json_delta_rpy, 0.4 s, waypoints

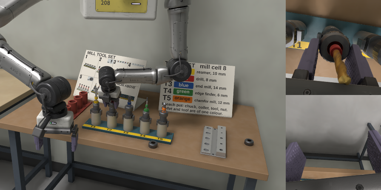R 482 -271 240, 1 0 -100, -25 -97 0, 94. L -7 -15 143, -34 21 -92, 51 86 0, 42. Base. Camera 1295 -259 736, -89 27 -38, 27 96 6

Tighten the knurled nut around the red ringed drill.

{"right": {"position": {"x": -0.9, "y": 0.4, "z": 0.0}, "rotation": {"roll": 0.0, "pitch": 0.4, "yaw": 0.4}}, "left": {"position": {"x": -6.2, "y": -4.7, "z": -1.1}, "rotation": {"roll": 0.2, "pitch": 0.2, "yaw": -37.0}, "grip": 0.61}, "base": {"forward": 0.2, "left": 0.2, "turn_left": 0.0}}
